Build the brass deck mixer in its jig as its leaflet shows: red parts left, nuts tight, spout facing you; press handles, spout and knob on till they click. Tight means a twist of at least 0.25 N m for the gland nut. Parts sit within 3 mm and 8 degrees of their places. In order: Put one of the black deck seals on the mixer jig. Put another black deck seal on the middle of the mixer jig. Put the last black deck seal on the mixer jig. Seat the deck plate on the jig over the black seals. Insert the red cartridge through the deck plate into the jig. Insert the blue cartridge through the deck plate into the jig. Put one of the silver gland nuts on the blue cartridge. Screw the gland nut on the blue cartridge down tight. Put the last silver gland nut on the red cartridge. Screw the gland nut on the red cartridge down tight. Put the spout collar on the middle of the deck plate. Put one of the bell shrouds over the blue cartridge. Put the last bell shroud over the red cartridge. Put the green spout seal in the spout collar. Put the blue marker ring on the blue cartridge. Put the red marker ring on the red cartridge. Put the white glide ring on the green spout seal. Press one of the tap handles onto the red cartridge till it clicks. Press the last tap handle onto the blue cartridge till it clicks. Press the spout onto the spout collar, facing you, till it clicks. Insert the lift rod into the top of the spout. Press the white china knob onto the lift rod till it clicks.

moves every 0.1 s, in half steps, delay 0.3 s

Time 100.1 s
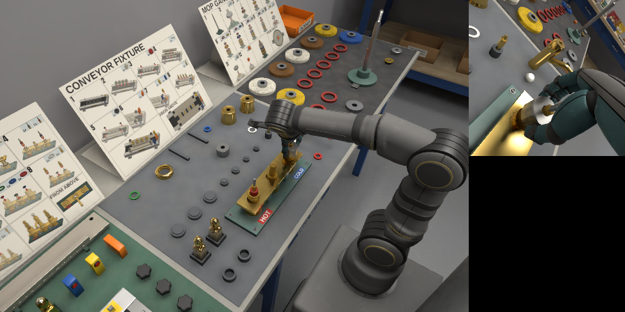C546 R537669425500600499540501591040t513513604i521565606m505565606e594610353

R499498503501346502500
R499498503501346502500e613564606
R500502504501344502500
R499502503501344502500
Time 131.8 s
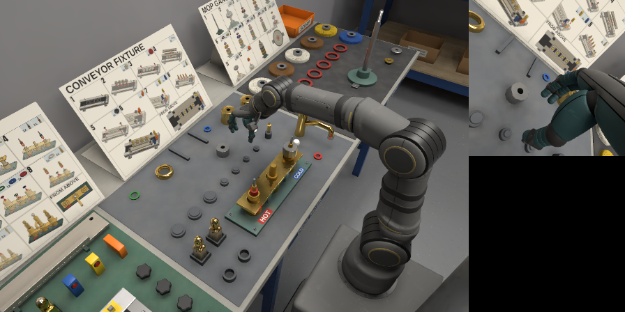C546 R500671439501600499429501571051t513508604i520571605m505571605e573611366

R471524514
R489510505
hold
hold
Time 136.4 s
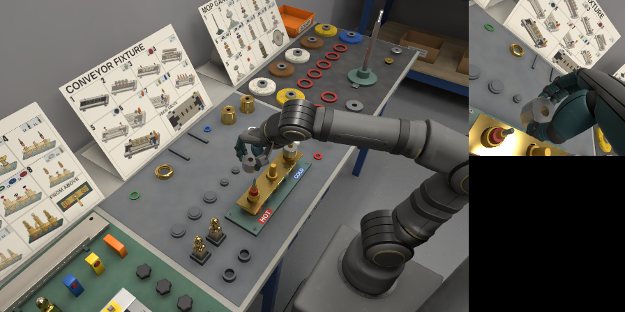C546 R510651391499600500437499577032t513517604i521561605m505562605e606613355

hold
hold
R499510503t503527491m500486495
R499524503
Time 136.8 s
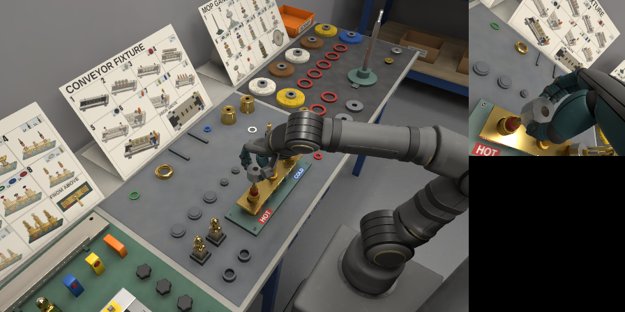C546 R511651388500600500438500578033t513517604i520562605m505562605e606613355

R497546504
R499562503
R499568503t502528491
R501564502
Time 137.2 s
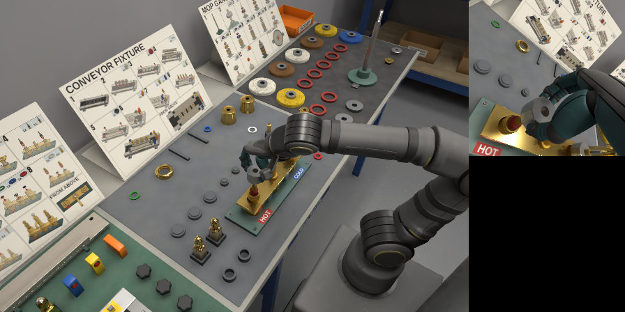C546 R511654388500600500438500578033t513517604i520562605m506562605e606613355

R501552502
R501542502
R501528502
hold
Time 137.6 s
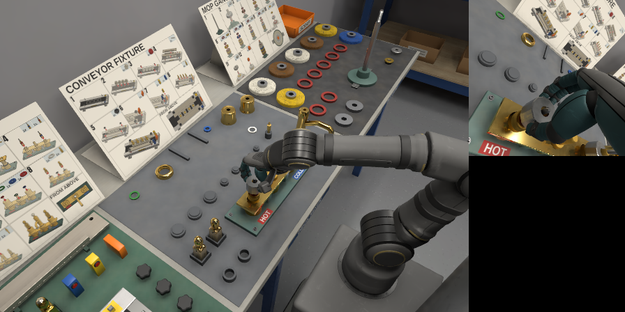C546 R511664388500600500438500578033t513517604i520562605m506562605e606613354

hold
hold
R501502502500534500500t501526492i498487497m500487496
R501502502500568500500t501520495i498490498m500490497
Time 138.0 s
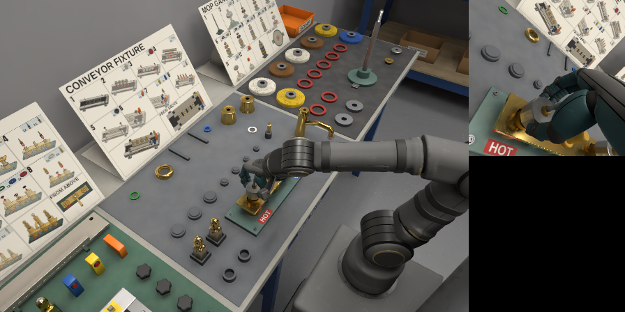C546 R511668388500600500438500578033t513517604i520562605m506562605e606613354

R501502502500598500500t500516497i499492499m500492498
R499502503500610500500t500513498i499493499m500493499
R499502503500614500500t501511498i499493499m500494499
R499502503500612500500t501508499i499495499m500496499
R500502500500588500500t501503500i500499500m500498500
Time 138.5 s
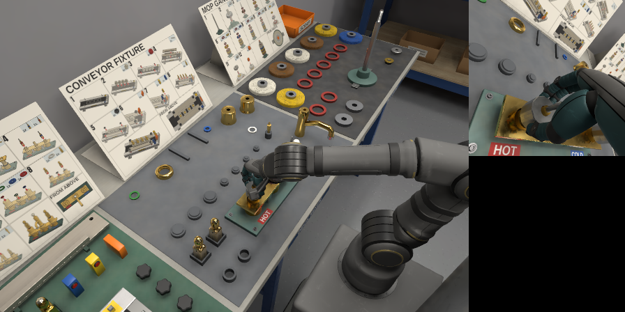C546 R511668388500600500467500594034t513516604i520563605m506563605e597611352

R500502500t501500500i500501500m500501500
R500502500500486500500t501500500i500502500
R500502500500424500500t501499500i500502500m500502500e569506488
R501500502500376500500t500498500i500503500m500502500
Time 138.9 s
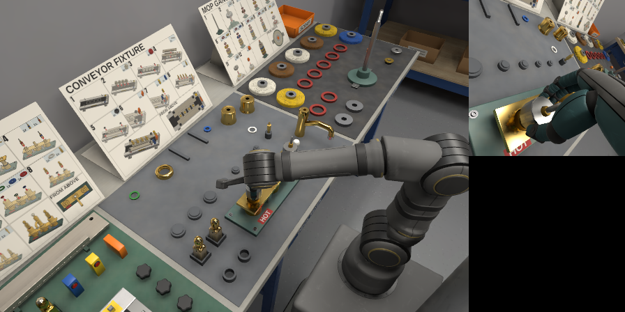C546 R511668388500600500521500598035t512515605i520563605m506563606e585609355

R501498502500356500500t500496500i500504500m500504500
R501498502500348500500i500503500
R501498502501346502500i500501500m500501500
R501498502501346502500t500499500e583532574
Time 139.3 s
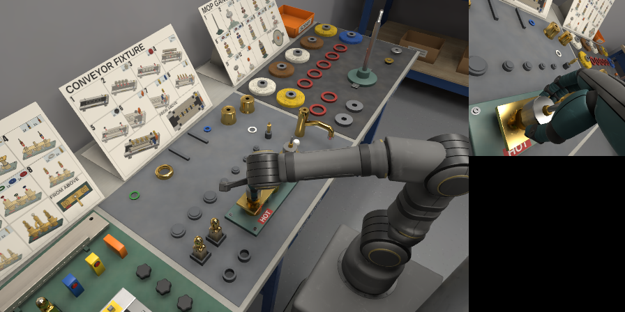C546 R511668388500600499485501599039t513514605i520566606m506566606e597611353

R499498503502346504500t500501500i500499500
R499498503499346503500
R497500504499346503500e510538654
R498502505500344500500
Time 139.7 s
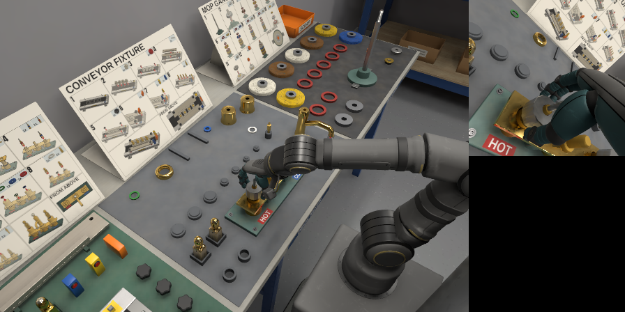C546 R511668388501600500417501556044t513511605i520567606m506567606e611615361

R498504505501344502500e452550662
R499504503500344500500
R498504501498352501500t500503500i500497500m499496500
R498504501500384500500t500505500i500495500m499494500
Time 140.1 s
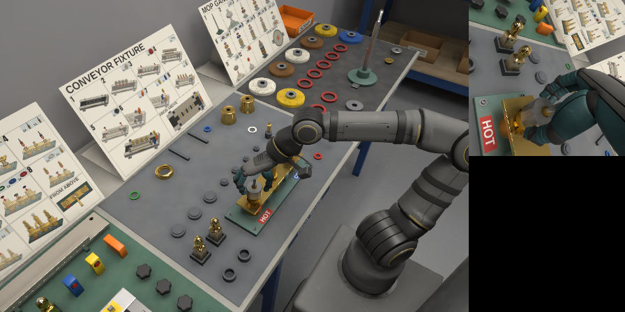C546 R511668388501600500403501477043t513512605i520567606m506567606e611621384

R498504501500432500500i500495500
R498502501500508500500t500502500i500498500m500498500e505498497
R500500500500576500500t501513498i499494499m500494498e555474443
R500498500500624500500t502525492i498488497m500488495
